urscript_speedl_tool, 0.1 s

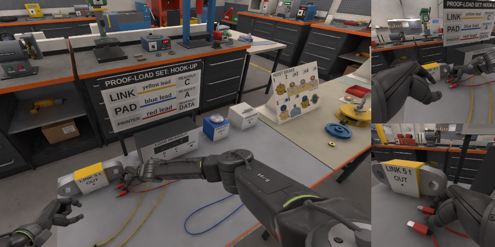R -256 648 421, -55 79 -28, -45 0 89, 10, tips 13 23 104, 13 55 106, 5 36 62, -8 33 56, -17 33 50. L -309 521 251, 48 77 42, 48 17 -86, 11, tips 13 -22 104, 13 -56 105, 5 -36 63, -8 -33 56, -18 -33 50. Base. Head -29 38. Camera 1509, 0 62 79, 100 0 0

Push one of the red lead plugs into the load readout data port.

speedl(in_tool([0.002, -0.004, 0.001, 0.00, 0.00, 0.00]), a=5) # right
rq_move(241) # right
set_thumb([0.004, 0.016, 0.001]) # right
set_index([0.005, -0.015, 0.001]) # right
set_middle([0.000, 0.000, 0.000]) # right
set_ring([0.000, 0.000, 0.000]) # right
set_little([0.000, 0.000, 0.000]) # right
speedl(in_tool([0.000, 0.000, 0.000, 0.00, 0.00, 0.00]), a=5) # left
rq_move(221) # left
set_thumb([0.000, 0.000, 0.000]) # left
set_index([0.000, 0.000, 0.000]) # left
set_middle([0.000, 0.000, 0.000]) # left
set_ring([0.000, 0.000, 0.000]) # left
set_little([0.000, 0.000, 0.000]) # left
set_base([0.000, 0.000, 0.00])
set_head([0.00, 0.00])
